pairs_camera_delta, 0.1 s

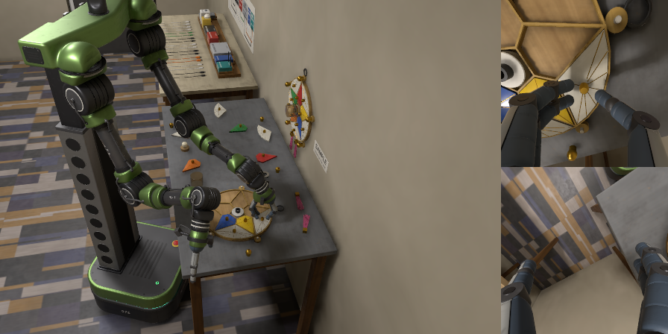R -167 312 1389, -4 76 64, 23 -62 75, 126, tips 0 -75 146, 12 74 147, -12 74 147. L 51 202 1727, -4 76 64, 97 19 -17, 27, tips 0 22 145, 12 -22 146, -12 -21 146. Base. Camera 2110, 4 -77 -64

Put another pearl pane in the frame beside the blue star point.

R: position x=+0 y=+0 z=+0 rotation rx=-0.1 ry=+0.0 rz=+0.0 thumb thumb_x=+0 thumb_y=+0 thumb_z=+0 index index_x=+0 index_y=+0 index_z=+0 middle middle_x=+0 middle_y=+0 middle_z=+0 | L: position x=+3 y=-36 z=-1 rotation rx=+0.2 ry=-1.4 rz=-1.1 grip=-1 thumb thumb_x=+0 thumb_y=+0 thumb_z=+0 index index_x=+0 index_y=+0 index_z=+0 middle middle_x=+0 middle_y=+0 middle_z=+0 | base forward=+0 left=+0 turn_left=+0.0
